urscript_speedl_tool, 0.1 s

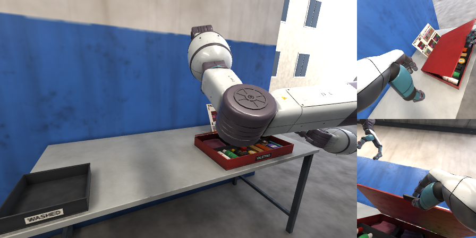R 545 298 971, -74 38 55, -18 -91 39, 4, tips 22 46 154, 30 71 154, 6 70 155. L 137 88 869, 1 100 0, -19 0 -98, 76, tips 21 -10 153, 30 -106 155, 6 -106 155. Base. Camera 1361, 1 28 96, 100 -2 0

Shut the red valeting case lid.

speedl(in_tool([-0.001, -0.145, 0.005, -0.35, -0.01, -0.21]), a=5) # right
rq_move(255) # right
set_thumb([0.000, 0.000, 0.000]) # right
set_index([0.000, 0.000, 0.000]) # right
set_middle([0.000, 0.000, 0.000]) # right
speedl(in_tool([0.000, 0.000, 0.000, 0.00, 0.00, 0.00]), a=5) # left
rq_move(91) # left
set_thumb([0.000, 0.000, 0.000]) # left
set_index([0.000, 0.000, 0.000]) # left
set_middle([0.000, 0.000, 0.000]) # left
set_base([0.000, 0.000, 0.00])
